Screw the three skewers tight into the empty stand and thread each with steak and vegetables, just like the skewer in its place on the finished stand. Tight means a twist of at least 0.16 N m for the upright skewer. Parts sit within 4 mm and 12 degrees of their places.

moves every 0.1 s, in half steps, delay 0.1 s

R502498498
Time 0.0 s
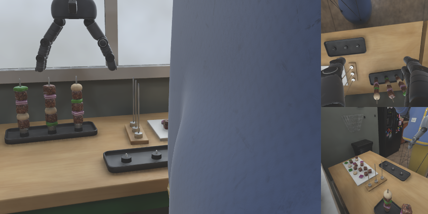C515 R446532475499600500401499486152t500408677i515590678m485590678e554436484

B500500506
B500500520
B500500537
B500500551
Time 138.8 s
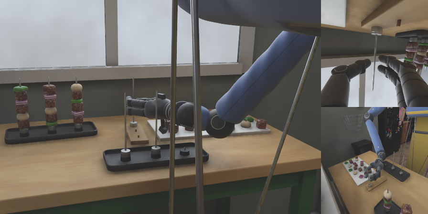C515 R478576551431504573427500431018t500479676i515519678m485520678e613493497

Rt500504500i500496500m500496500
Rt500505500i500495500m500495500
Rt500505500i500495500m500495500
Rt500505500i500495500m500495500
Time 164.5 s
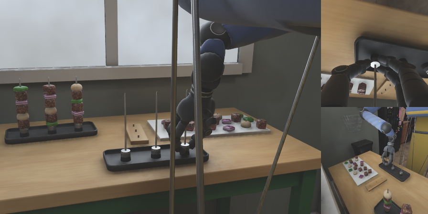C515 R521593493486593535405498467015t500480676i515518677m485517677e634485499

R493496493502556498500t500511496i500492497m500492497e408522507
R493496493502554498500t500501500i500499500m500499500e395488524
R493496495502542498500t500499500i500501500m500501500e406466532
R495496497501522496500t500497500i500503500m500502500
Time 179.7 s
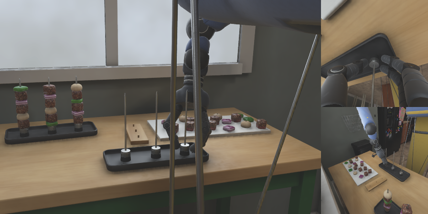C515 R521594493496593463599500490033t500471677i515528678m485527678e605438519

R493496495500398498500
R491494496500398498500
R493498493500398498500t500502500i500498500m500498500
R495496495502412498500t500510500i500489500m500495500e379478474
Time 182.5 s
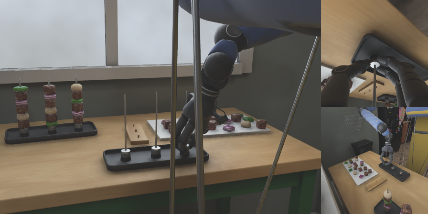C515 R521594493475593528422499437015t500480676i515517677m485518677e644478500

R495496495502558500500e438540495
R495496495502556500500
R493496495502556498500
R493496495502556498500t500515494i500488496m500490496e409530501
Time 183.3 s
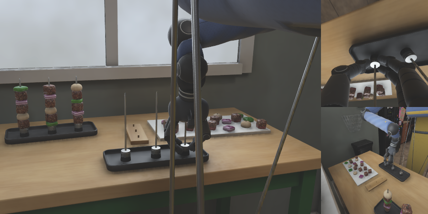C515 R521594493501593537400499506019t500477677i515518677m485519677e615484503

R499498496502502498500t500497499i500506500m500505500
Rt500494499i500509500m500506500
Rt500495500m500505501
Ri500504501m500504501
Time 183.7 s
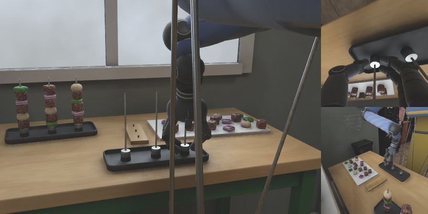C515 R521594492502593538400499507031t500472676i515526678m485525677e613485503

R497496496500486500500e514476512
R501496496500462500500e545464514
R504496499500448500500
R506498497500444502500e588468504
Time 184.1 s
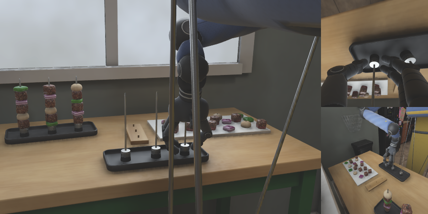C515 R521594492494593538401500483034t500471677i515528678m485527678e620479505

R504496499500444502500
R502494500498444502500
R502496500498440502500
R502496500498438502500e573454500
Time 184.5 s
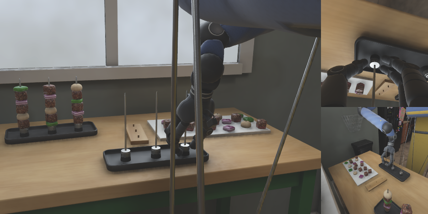C515 R521594492479593531417501444034t500471677i515528678m485527678e635472506

R500494502498436502500
R500496502498432502500
R502496502498426502500e547454503
R502496502498420502500
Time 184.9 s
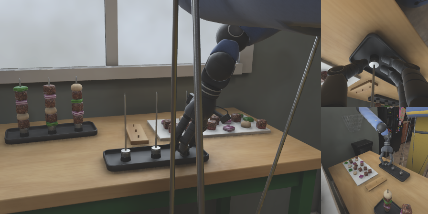C515 R521594492467593517455500411034t500471677i515528678m485527678e644462507

R499496504498414502500e516454511
R501498504498406502500
R499496504498400502500e472450524
R497496505498394500500
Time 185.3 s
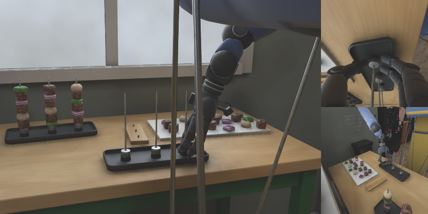C515 R521594492463593491523500403034t500471677i515528678m485527678e643452511

R495496507500388500500
R494496503500388500500e385448536
R492496501498390498500
R493496503500392498500
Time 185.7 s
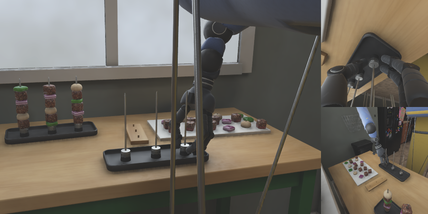C515 R521594493481592467587500451034t500471677i515528678m485527678e620441518

R494496501500396498500e340450516
R493494497500400498500
R491494498502402498500
R493496495502400498500
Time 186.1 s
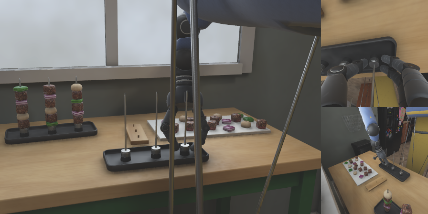C515 R521594493509593463597501524034t500471677i515528678m485527678e587431519

R493496495502398498500
R495496493502410498500t500505500i500494500m500495500
R495496495502430498500e423500478
R497496496502456498500t500505500i500494500m500495500e476524490
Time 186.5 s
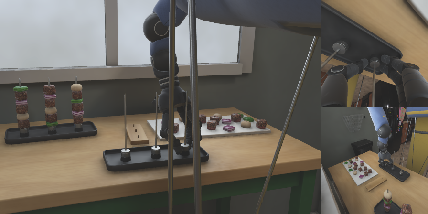C515 R520594493530593477562500578027t500474677i515524679m485524678e562425515

R502498498500486498500t500505500i500494500m500495500
R502500500500512498500t500505500i500494500m500495500e534536506
R498500500500534500500t500501500i500494500m500495500e570556513
R500500500500550500500i500499500m500495500e605572515
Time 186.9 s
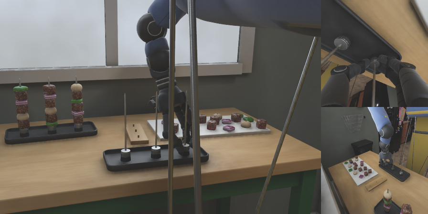C515 R520594494527592474569500572019t500477677i515519679m485518678e570432516

R504498499500564500500i500500499m500495500
R506498499500570500500t500507498i500494498m500496498
R504498497500580500500t500517494i500486495m500491496
R504498497500596500500t500526489i500480492m500485493
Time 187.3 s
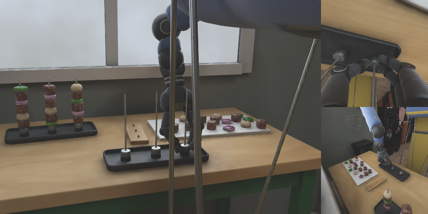C515 R521594494513593464595499532017t500477677i515518678m485516678e594443518

R506498497500606500500t500527488i500479492m500483493
R507498497500610502500i500479491
R507498495500612502500
R507496493498612502500e645550459
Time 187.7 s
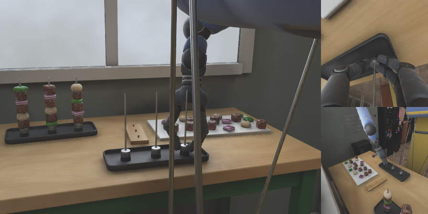C515 R521594493484593467588499453015t500479677i515517678m485515677e627454514

R506496491498612502500e632546453
R504496489500614502500e613548450
R504496489500612502500e591548452
R502496489500606502500e565548457
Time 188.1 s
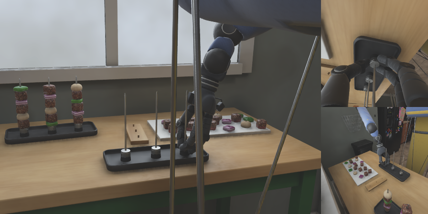C515 R521594493464593490524499403015t500478677i515516677m485514677e649464505

R502498489500602502500e538544466
R498498490502594502500i500482493e516544475
R496498491502588502500e494544481
R496498491502580502500e479542488
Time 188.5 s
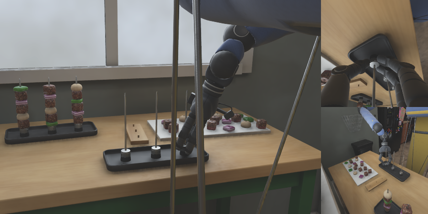C515 R522594492466593515456499410015t500478677i515515677m485517678e652473499

R493498493502572502500i500484494m500480492
R489498498502566500500
R488498500502564500500i500487496m500478491
R488498502504560499500e433532502
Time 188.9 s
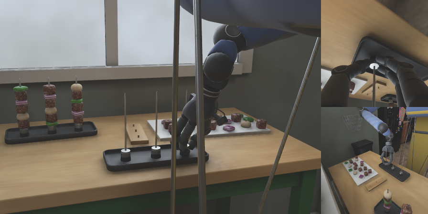C515 R522594492477593529418498442015t500478677i515513677m485519678e644482497

R490498502504556499500e424522508
R491498504504554497500e424528506
R491496506504552497500i500490496m500476490e422534498
R493496505504552497500e414520506
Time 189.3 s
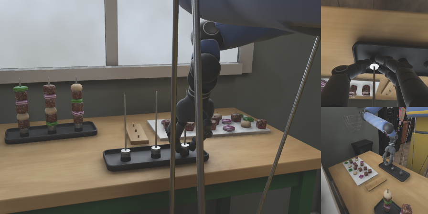C515 R521594491490593535403498478012t500480676i515510676m485520678e630488498

R493496505504552497500e399484527
R493496507504544497500i500494498m500474489e405462536
R495496507504524497500e443470523
Ri500499500m500472488
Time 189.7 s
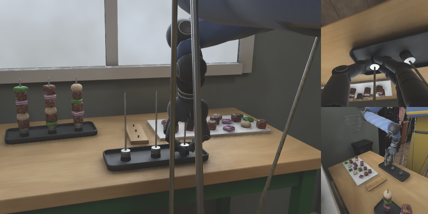C515 R520594491501593537400499505010t500481676i515505674m485521679e614484503

hold
hold
Ri500501501
hold
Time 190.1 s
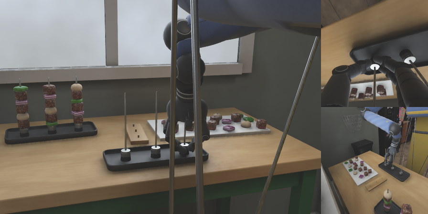C515 R520594491501593537400499506010t500481676i515506674m485522679e613484503

Ri500502501m500470487
hold
R499498506502502500500
hold
Rt500513495i500501501m500483494
Rt500501500i500500501m500498500
Rt500499500i500501500m500501500
Rt500498500i500503500m500502500
Rt500497499i500505500m500503499
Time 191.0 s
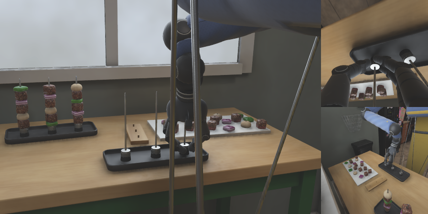C515 R520594491502593537400499506013t500479677i515506674m485524679e613484503

Rt500493500i500514502m500506500
Rt500489500i500523504m500508499
Rt500493501i500528505m500505500
Rt500497500i500526505m500500499
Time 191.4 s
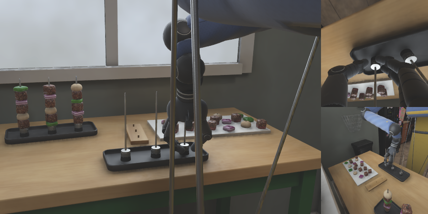C515 R521594492502593538400499507035t500470677i515524677m485531678e613484503

Ri500507502
R498492488i500498500e493492505
R495488472i500494500e474474515
R502478455m500499500e458450526
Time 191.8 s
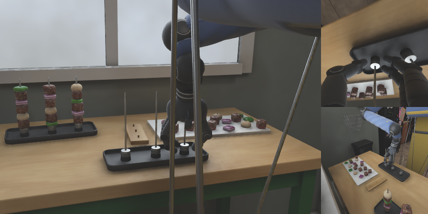C515 R520593490502592538400499506037t500470676i515531678m485529678e610481505

R517468438e448428536
R543456437500502498500e457412541
R573444446498504498500e485406537
R591442467496508499500e515396538
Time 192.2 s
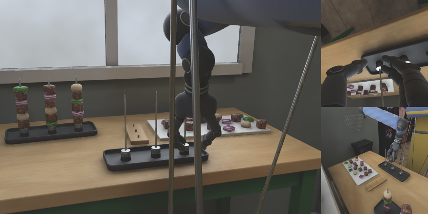C515 R529584478501592539400498507036t500470676i515529678m485529678e601464513

R600448493493514497500e540386537
R595458527489520498500e584402523
R579476561488526500500e630432508
R566492583488530500500
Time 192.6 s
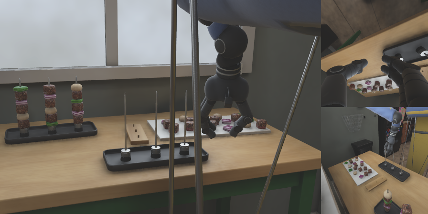C515 R549576483506594533402498521036t500470676i515529678m485529678e617444518

R561498596488530502500
R557500599487530505500
R561500598487532505500e617472474
R564496600489532506500e603470473
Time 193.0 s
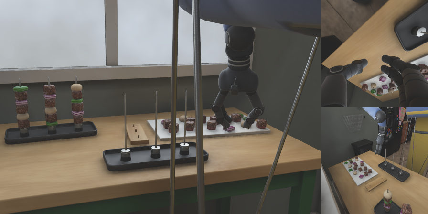C515 R563577505510597521410500544036t500470676i515529678m485529678e643438514

R562494600491530506500
R562492602491532508500
R562492602491532508500
R564494600491532508500e557486477
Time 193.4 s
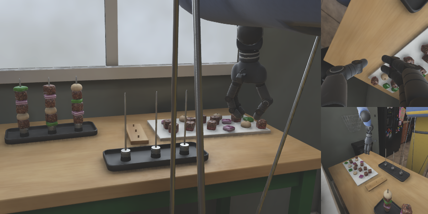C515 R577576528509599512423500564036t500470676i515529678m485529678e661434508

R559494599492530510500e541486482
R555494600494530509500
R550494603494532509500
R533496602496530509500
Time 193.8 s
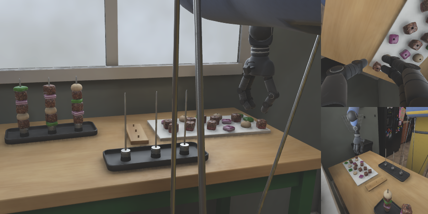C515 R589576550504600503441500581036t500470676i515529678m485529678e668432505

R491496601497522507500
R450498593499514504500e425514532
R429500576e407514538
R431508554502502500500e414518530
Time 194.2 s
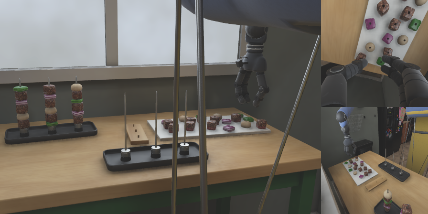C515 R582576571500600500451500587036t500470676i515529678m485529678e654434510

R454520527
R479526508
R494520499
R499514496
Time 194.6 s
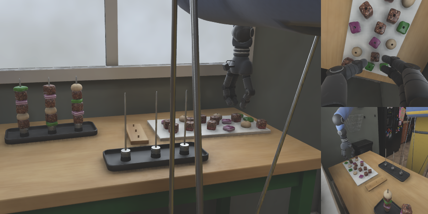C515 R576581575501600500451500587036t500470676i515529678m485529678e646438513

R499508496
R497504496
hold
hold
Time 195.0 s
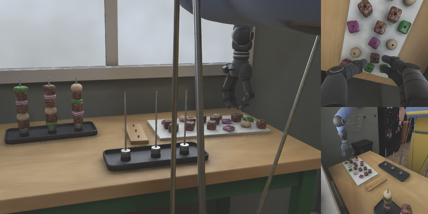C515 R576583575500600501451500587036t500470676i515529678m485529678e646439513

hold
hold
hold
R500508498
R500522500500502500500
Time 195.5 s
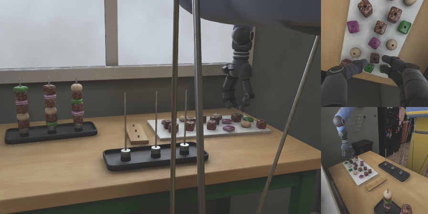C515 R576584575500600501451499587036t500470676i515529678m485529678e645440513

R498530500
R496530501
R497524496
R501514496
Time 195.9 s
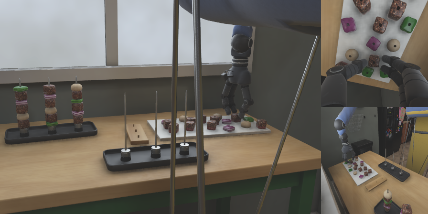C515 R576591576500600500452500588036t500470676i515529678m485529678e643444513

R501508496
R499504494t500504500i500495500m500496500
R499502494t500505500
R499500496i500494500m500496500e490502502
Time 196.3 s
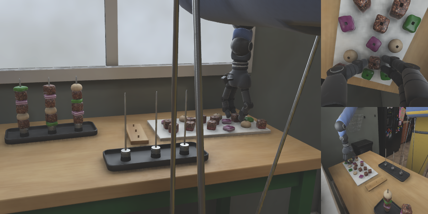C515 R576593575500600501452500588030t500473676i515526678m485526678e642446512

Rt500505500i500494500m500496500
Rt500499500i500499500m500496500
Rt500501500i500498499m500499500
Rt500504498i500496498m500498499
Rt500509498i500494498m500497499
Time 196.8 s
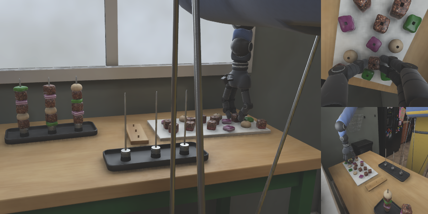C515 R576593575500600501452500588028t500473677i515523678m485524678e642445513

R500494498t500509497i500494498m500495498
R500488498i500494498
R499474496i500493498
R497460493500498500500
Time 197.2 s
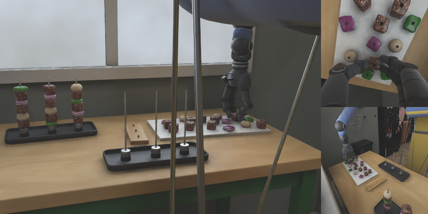C515 R576591575500600501452499588026t500475676i515523678m485524678e643444513

R486442478500490500500
R468432457500480500500e509462504
R449436434500468500500e503464506
R436446416500458498500e491470508
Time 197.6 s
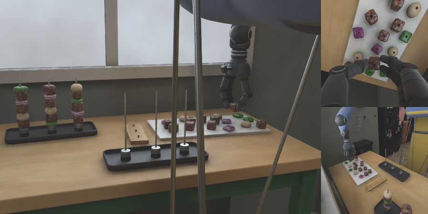C515 R569578567500600501439499579026t500475676i515523678m485524678e647436513

R432452409500454498500e483476509
R432452407498454500500e481474510
R434452409498454500500e476474511
R432452409498454500500e468476512
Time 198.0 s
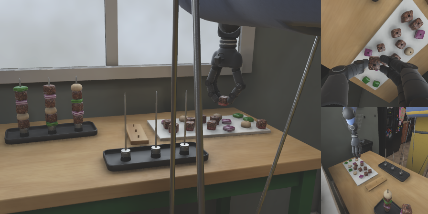C515 R555568547500600502416499554026t500475676i515523678m485524678e645429515

R432452409498454498500
R434452409498454498500
R432452409498454500500
R430450409498454500500e450472514
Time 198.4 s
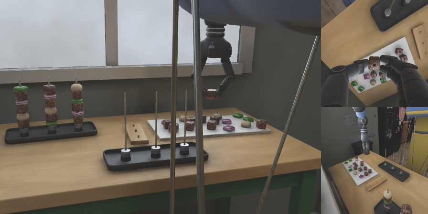C515 R540558527499600502402499521026t500475676i515523678m485524678e637424517

R430448411498454498500
R433450413498456498500
R438456420498460500500
R446464429498464500500e447482508
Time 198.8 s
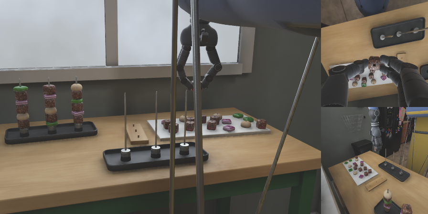C515 R526548509499600501401499488026t500475676i515523678m485524678e624418520

R459472445500472500500e456482506
R472478460500482500500
R485486472498490498500
R491490483498492498500
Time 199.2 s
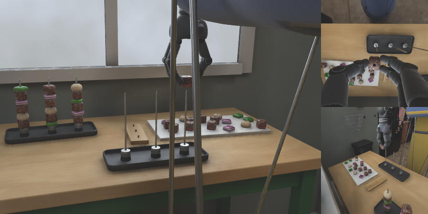C515 R520544500499600501404499473026t500475676i515523678m485524678e616414521

R492492491
R495494493500498500500
hold
R499496496
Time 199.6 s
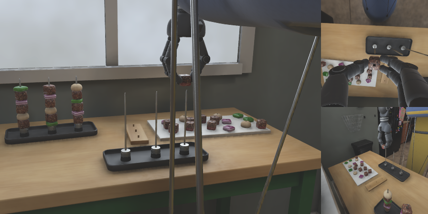C515 R519543499499600500405499470026t500475676i515523678m485524678e615414521

R500496498
hold
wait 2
R502498489
R503498481
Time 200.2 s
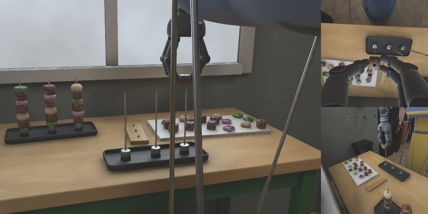C515 R519543498499600500405499470026t500475676i515523678m485524678e615414521

R504500477
R506504477
R503506483
R500506490
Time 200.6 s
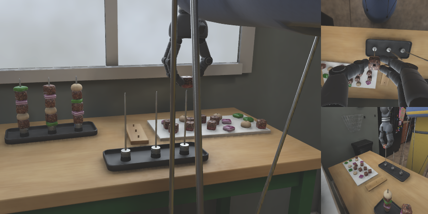C515 R520544494499600500405499470026t500475676i515523678m485524678e615415521

R499508494
R499512496
R499522496
R499534496e498518500
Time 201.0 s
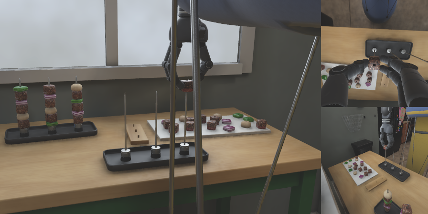C515 R520548494499600500405499470026t500475676i515523678m485524678e615418521

R499552496
R499568496502500502500
R501566496513500506500
R501556494524500508500
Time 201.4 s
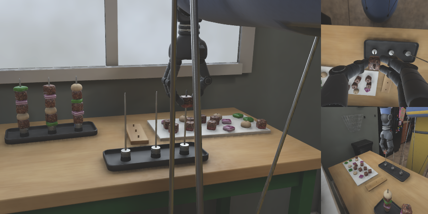C515 R520561494498600504404499470026t500475676i515523678m485524678e613427520

R500548490532500510500e487538496
R500546490537500511500
R500546490537500511500
R500552492532500510500
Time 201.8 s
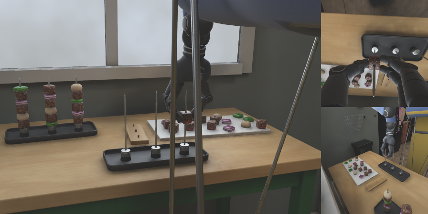C515 R520572493491596528404500470026t500475676i515523678m485524678e609436520

R499558496520500507500e492554491
R502564500509500502500t500506499i500496499e500546492
R500550500t500502500i500498500m500498500
R500530500t500499500i500501500m500501500
